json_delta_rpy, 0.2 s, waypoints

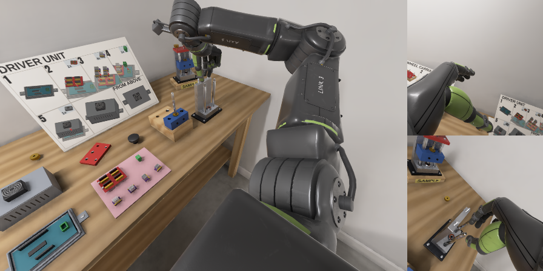R 427 -488 193, 2 -12 -99, 24 -96 12, 22, tips 15 28 124, 23 65 126, 6 66 125, -10 41 65, -21 39 59. L 398 192 466, 65 -64 -41, -76 -54 -37, 96, tips 15 12 123, 21 -106 124, 4 -106 125, -13 -107 122, -28 -104 102. Base. Head -50 45. Camera 73 -63 442, 45 -54 -71, -76 -64 0

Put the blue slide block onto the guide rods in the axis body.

{"right": {"position": {"x": -0.1, "y": 0.2, "z": -0.1}, "grip": 0.24, "thumb": {"thumb_x": -0.1, "thumb_y": -0.4, "thumb_z": 0.2}, "index": {"index_x": 0.0, "index_y": -0.1, "index_z": 0.0}, "middle": {"middle_x": 0.0, "middle_y": 0.6, "middle_z": -0.3}, "ring": {"ring_x": 0.0, "ring_y": -1.0, "ring_z": 0.3}, "little": {"little_x": 0.6, "little_y": 0.1, "little_z": 0.8}}, "left": {"position": {"x": 0.0, "y": 0.2, "z": -0.1}}, "base": {"forward": 0.0, "left": -0.2, "turn_left": 0.0}}
